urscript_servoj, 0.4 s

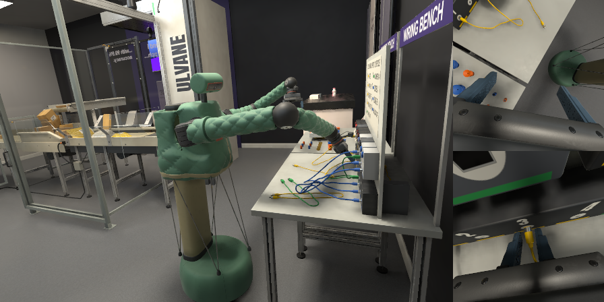R joints 100 7 -112 86 63 -65 90, 894 183 895, 59 1 -81, 0 -100 -1, 24. L joints 128 91 -100 125 120 -92 -32, 517 460 1164, 13 -40 -91, -95 -32 0, 110. Torso joints 596. Base. Camera 859 -1398 1374, -42 87 -24, 91 41 -10
servoj([1.7514, 0.1163, -1.9543, 1.4973, 1.1032, -1.1323, 1.5785]) # right
rq_move(199) # right
servoj([2.2258, 1.5925, -1.7414, 2.1829, 2.0866, -1.5996, -0.5503]) # left
rq_move(0) # left
set_torso([0.596])
set_base([0.000, 0.000, 0.0000])

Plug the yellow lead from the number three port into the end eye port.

servoj([1.7869, 0.1462, -1.9516, 1.5803, 1.1110, -1.1166, 1.5488]) # right
servoj([2.2265, 1.5919, -1.7406, 2.1830, 2.0873, -1.6004, -0.5490]) # left
set_base([0.000, 0.000, -0.0002])
